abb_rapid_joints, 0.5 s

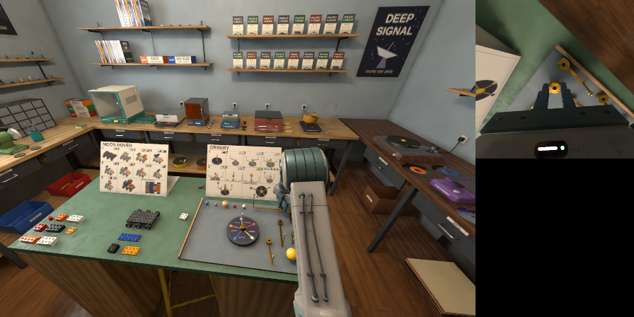R joints -6 43 -15 90 14 48 35, 627 -37 54, 0 0 -100, -76 -65 0, 23. Torso joints 524. Base. Camera 14 155 717, 85 5 -53, 5 -100 0
MoveAbsJ [-6.2,43.4,-14.7,90.3,13.8,48.0,35.3], vmax, fine, tool0;
g_MoveTo 22.6;
Set_torso [523.5];
Set_base [0.0,0.0,0.0];

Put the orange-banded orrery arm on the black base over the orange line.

MoveAbsJ [-19.5,28.8,-18.3,98.1,10.7,55.0,52.0], vmax, fine, tool0;
g_MoveTo 0.1;
Set_base [0.1,0.0,0.0];
